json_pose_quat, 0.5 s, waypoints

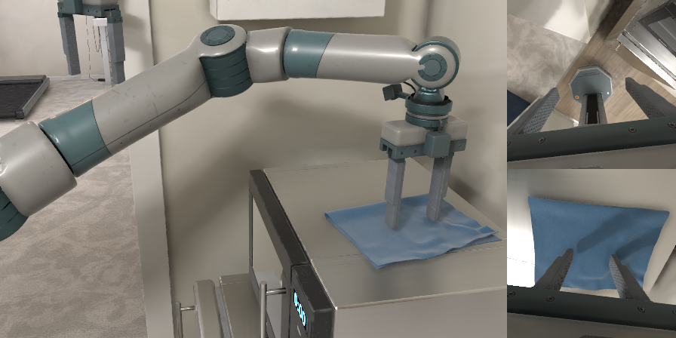R 539 -721 30, 0 0 -100, 79 -61 0, 70. L 438 -66 208, 0 0 -100, 0 -100 0, 128. Camera -246 -932 442, 76 52 -39, 57 -82 0
{"right": {"position": [0.539, -0.721, 0.030], "rotation": [0.002, -0.898, -0.439, 0.001], "gripper": 0.070}, "left": {"position": [0.438, -0.066, 0.208], "rotation": [0.001, -1.000, -0.001, 0.002], "gripper": 0.128}}

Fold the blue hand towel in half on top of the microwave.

{"right": {"position": [0.539, -0.717, 0.020], "rotation": [0.005, -0.898, -0.440, 0.003]}, "left": {"position": [0.438, -0.067, 0.208], "rotation": [0.001, -1.000, -0.001, 0.001]}}
